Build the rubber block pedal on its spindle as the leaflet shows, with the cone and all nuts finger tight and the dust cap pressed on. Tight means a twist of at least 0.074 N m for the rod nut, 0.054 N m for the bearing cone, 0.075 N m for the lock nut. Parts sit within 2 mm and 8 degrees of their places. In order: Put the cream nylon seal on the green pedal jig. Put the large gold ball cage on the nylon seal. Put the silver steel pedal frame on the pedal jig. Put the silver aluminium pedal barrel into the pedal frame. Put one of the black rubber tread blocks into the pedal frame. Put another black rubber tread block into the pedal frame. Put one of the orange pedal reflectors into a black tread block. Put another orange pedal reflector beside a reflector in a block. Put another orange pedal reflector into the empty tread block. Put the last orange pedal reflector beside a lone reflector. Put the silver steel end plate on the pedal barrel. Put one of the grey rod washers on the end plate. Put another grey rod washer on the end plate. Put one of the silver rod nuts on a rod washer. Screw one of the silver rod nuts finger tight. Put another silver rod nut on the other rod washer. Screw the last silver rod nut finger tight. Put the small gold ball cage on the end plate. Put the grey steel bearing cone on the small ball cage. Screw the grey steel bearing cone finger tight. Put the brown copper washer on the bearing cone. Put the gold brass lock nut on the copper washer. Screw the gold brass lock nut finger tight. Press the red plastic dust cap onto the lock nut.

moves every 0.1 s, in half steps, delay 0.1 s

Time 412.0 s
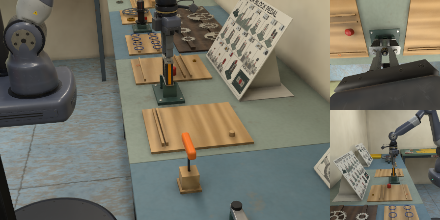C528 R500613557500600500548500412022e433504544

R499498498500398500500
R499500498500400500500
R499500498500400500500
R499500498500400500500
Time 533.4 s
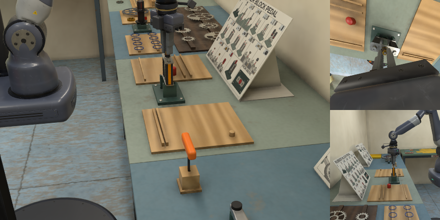C528 R500611557500600500559500420012e432504544

R499498498501588502500
R499498498500592500500
R499500498500592500500
R499500498500592500500
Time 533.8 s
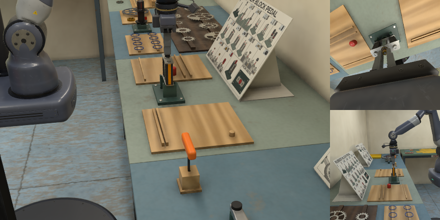C528 R500611557500600500498500400012e432504544

R499500498500592500500
R499500498500588500500
R498500497500572500500
R498500497500552500500
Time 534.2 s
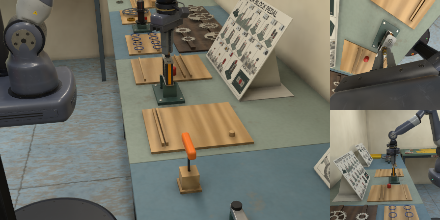C528 R500611557500600500435500424012e432504544

R498498497500528500500
hold
hold
R498498497499520498500
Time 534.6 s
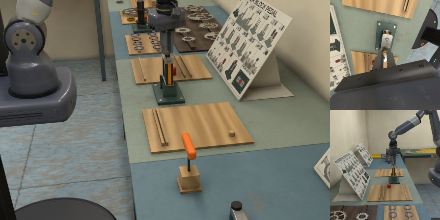C528 R500611557500600500418500442012e432504544

R498498497500542500500
R498500497500564500500
R498500497500582500500
R499500498500590500505
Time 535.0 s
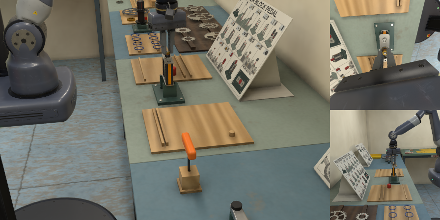C528 R500611557500600501408500461012e432504544

R499498498500592500505
R499498498500592500505
R499498498500592500500
R500498500500592500500
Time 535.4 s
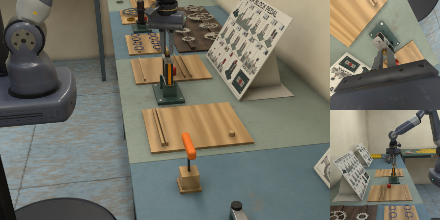C528 R500611557500600500407500536013e432504544

R500498500500588500505
R500498500500572500505
R499498498500554500505
R499498498500528500500
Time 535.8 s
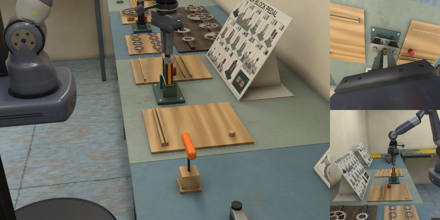C528 R500611557500600500446500584014e432504544

hold
hold
R499498498500502500524
hold
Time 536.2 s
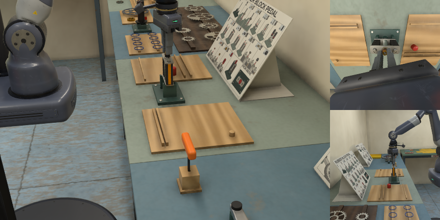C528 R500611557500600500457500590014e432504544

hold
hold
hold
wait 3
R499496498
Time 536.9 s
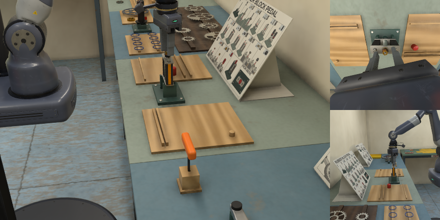C528 R500611557500600500458500591038e432504544

R498488497
R496476498
R497468499500498500500
R499466506500494500500
